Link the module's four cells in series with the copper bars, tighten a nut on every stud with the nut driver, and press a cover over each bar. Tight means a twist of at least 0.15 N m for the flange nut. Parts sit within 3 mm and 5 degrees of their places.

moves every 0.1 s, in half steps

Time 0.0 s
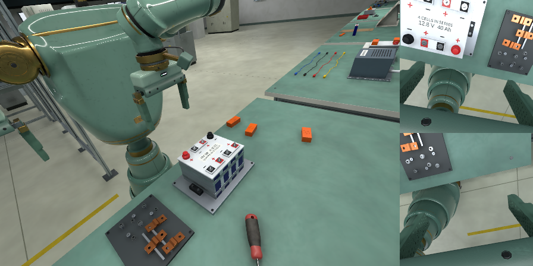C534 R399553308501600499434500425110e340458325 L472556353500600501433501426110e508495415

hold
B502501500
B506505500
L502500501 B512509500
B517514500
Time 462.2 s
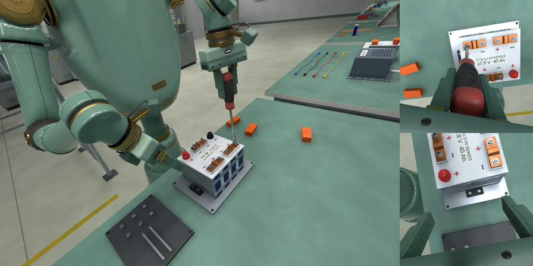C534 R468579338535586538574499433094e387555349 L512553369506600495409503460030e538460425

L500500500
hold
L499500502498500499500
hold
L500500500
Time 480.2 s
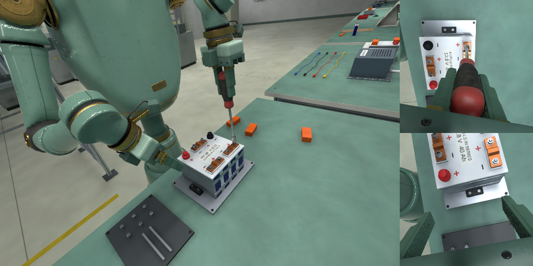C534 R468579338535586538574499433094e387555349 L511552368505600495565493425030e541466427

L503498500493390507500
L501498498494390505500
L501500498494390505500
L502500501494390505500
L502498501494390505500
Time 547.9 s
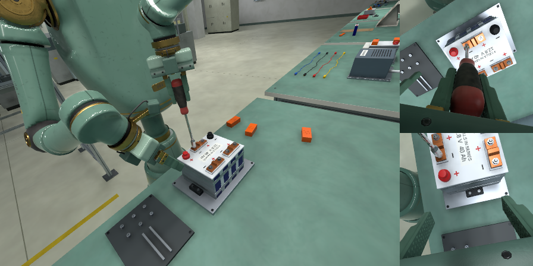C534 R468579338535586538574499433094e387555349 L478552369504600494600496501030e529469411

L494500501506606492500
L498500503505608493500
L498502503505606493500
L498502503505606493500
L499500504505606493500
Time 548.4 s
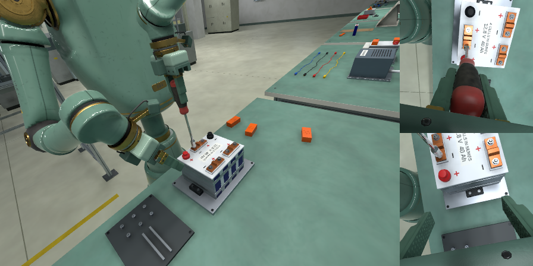C534 R468579338535586538574499433094e387555349 L478552370505600495557493418030e526463410

L502500501506606495500
L498500499507606493500
L499500502506606492500
L500500503505608493500
L500502503505606493500
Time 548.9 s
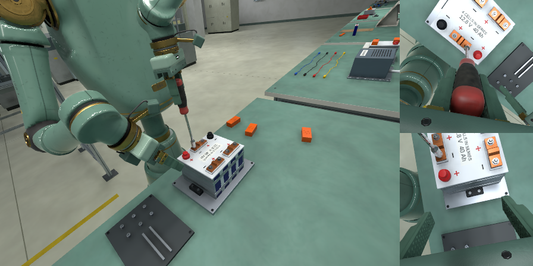C534 R468579338535586538574499433094e387555349 L478553370505600496466498406030e523458409

L500500503505606493500
L502500504505608493500
L503500502505606493500
L502500501505602493500
L500502500505588493500
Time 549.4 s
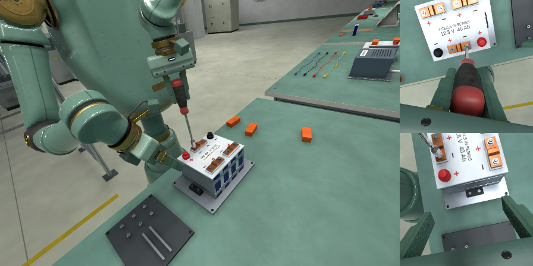C534 R468579338535586538574499433094e387555349 L479553371506600495404504472030e521455409

L500500500503570495500
L502500501501540498500
L502500501500516500500
hold
hold
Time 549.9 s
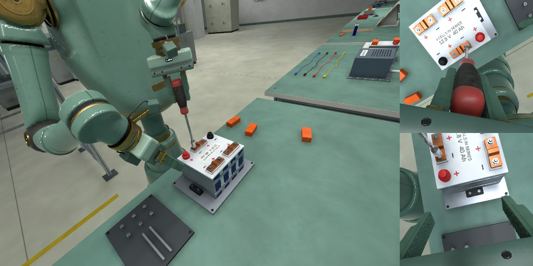C534 R468579338535586538574499433094e387555349 L479553371506600494400506497030e520454409

L498494499500492500500
L497492500500484500500
L497490500
L500492500499490502500
L502494501498472503500
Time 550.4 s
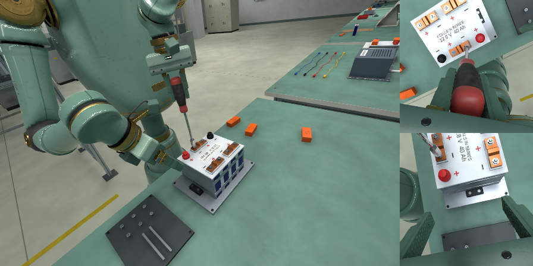C534 R468579338535586538574499433094e387555349 L479551370506600495401505486030e520453409

L496498502496446502500
L496500502495420504500
L496500499495402507500
L498500499494392508500
L497498498494390505500
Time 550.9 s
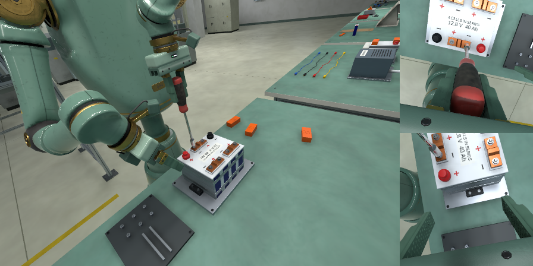C534 R468579338535586538574499433094e387555349 L478551371505600495441499419030e522455410

L497498498494390505500
L497498498494392505500
L500498500493390507500
L501498498493390507500
L500500497494390505500
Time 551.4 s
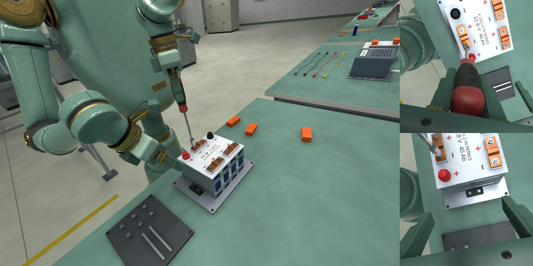C534 R468579338535586538574499433094e387555349 L477551370505600495536493407030e524459410

L501500498494390505500
L500498497494390505500
L503498500493390507500
L504498501493390507500
L503500500494390505500
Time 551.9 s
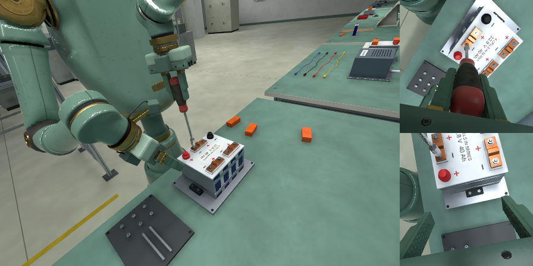C534 R468579338535586538574499433094e387555349 L478551369505600494598494480030e528464411

L503500500495390507500
L500498500494392505500
L502498501494392505500
L500498503494390505500
L503500507493390507500
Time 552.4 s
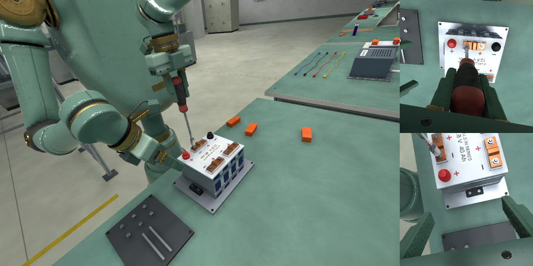C534 R468579338535586538574499433094e387555349 L479551369506600494571500571030e530471412

L504500505493392507500
L502498501495390507500e508524506
Re500500500 L500498500495390507500
L499500504494390505500
L498502506494394505500e508532506
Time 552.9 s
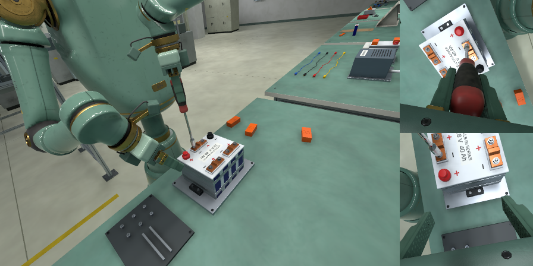C534 R468579338535586538574499433094e387556349 L479551370506600494480507598030e533479414

L502496504495408507500
L499500504497428505500
L500500503498458503500
hold
L500498500500498500500
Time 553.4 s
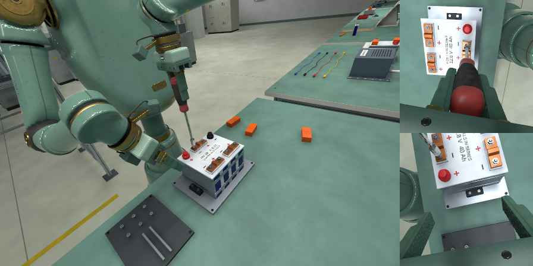C534 R468579338535586538574499433094e387555349 L480551370506600494440508580030e534484415

hold
hold
L498500499
L498502499
hold
L499502502
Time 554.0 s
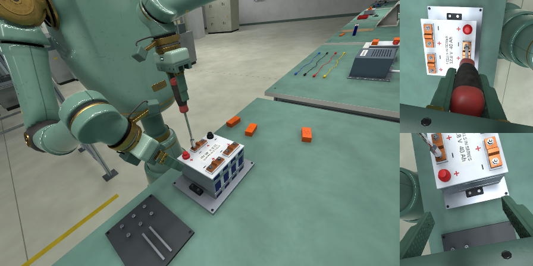C534 R468579338535586538574499433094e387555349 L479551370506600494440508580030e534484415

L500502500
hold
L502502497
L504502498
L503500500498510499500
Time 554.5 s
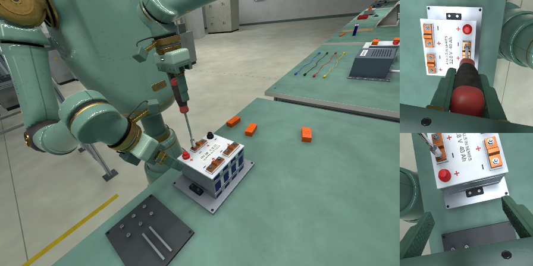C534 R468579338535586538574499433094e387555349 L480551370505600495441508580030e534484415

L502500497500520497500
L502500494502532497500
L502500497502544497500
L501500498501556496500
L501500498501566496500
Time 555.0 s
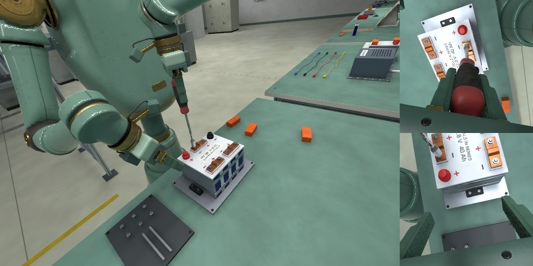C534 R468579338535586538574499433094e387555349 L480552369505600495475506597030e534481414

L501500498502586494500
L498500499503604492500
L496500499504612491500
L494500501504614491500
L498500499505614493500
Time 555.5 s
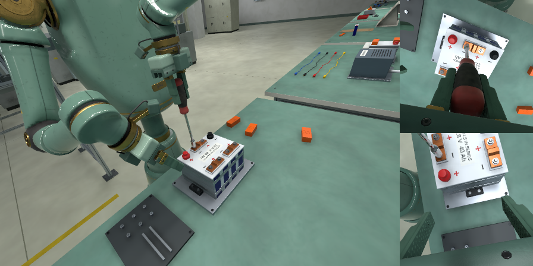C534 R468579338535586538574499433094e387555349 L479552369505600494565501576030e531474412

L500500497506614495500
L498500496507614493500
L496502499506616492500
L496502499506616492500
L497502500505614493500
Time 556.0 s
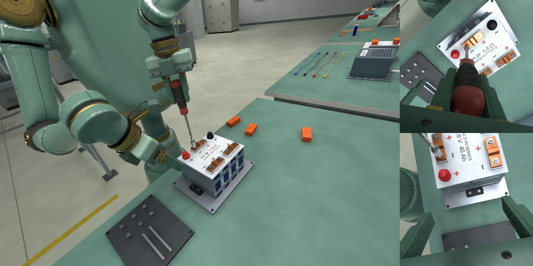C534 R467579338535586538574499433094e387555349 L478553369505600495598494483030e528467410

L498502503505614493500
L498502503505614493500
L498502503505614493500
L499500504505614493500
L499500504505616493500
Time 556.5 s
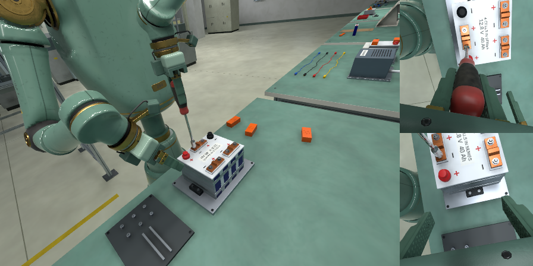C534 R468579338535586538574499433094e387555349 L478553370505600495545493411030e525461409

L498502503506614492500
L499502502506614492500
L500500500507614493500
L503500502506616495500
L502500504505614493500
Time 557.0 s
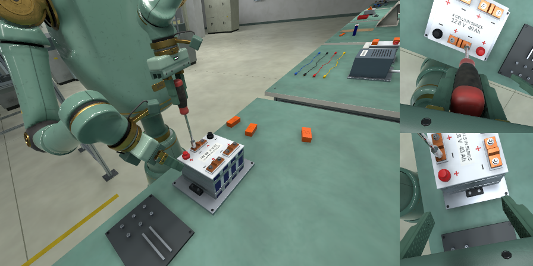C534 R468579338535586538574499433094e387555349 L478553370505600495438500422030e522457409

L502500504505614493500
L503500502505612493500
L504500498506596495500
L502500501503576495500
L501500498502544497500
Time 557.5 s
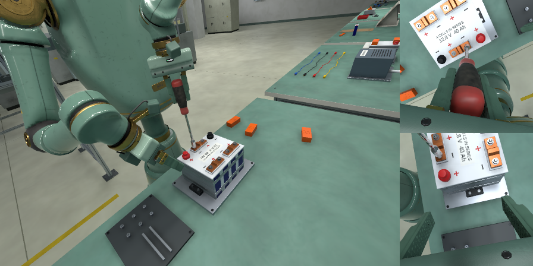C534 R468579338535586538574499433094e387555349 L479553371506600495400506494030e520454409

hold
hold
hold
L498496499500492500500
L498492503497486500500
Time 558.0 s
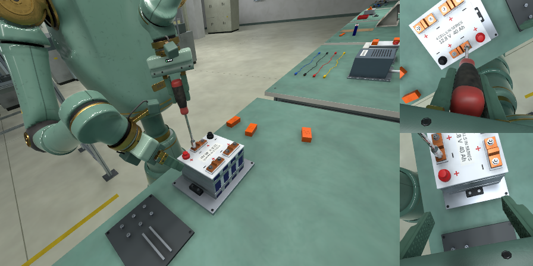C534 R468579338535586538574499433094e387555349 L479552370506600496400506493030e520454409

L500490503497488500500
L500490503497490500500
L500494500499472502500
L497498500498448503500
L498500499497420505500
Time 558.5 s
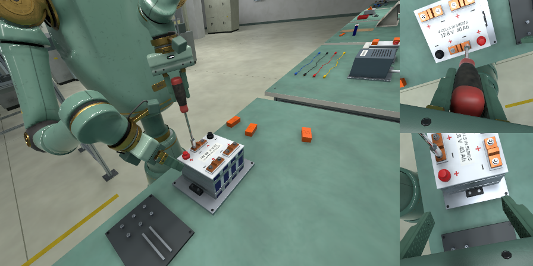C534 R468579338535586538574499433094e387555349 L479551371506600495407504465030e521453410

L496498502494400505500
L496498499494392505500
L494500498494392505500
L496500499493390507500
L498498499493390507500
